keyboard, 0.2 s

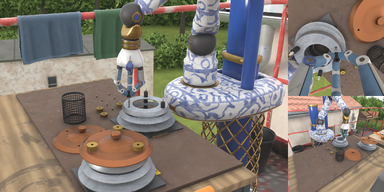R -48 409 1101, -4 100 3, -87 -5 49, 8, tips 0 -11 146, 12 7 146, -10 6 146. Base. Camera 1361, 0 36 93, 100 0 0

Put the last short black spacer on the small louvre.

> f5 x8 index -2 0 0 middle -1 1 1
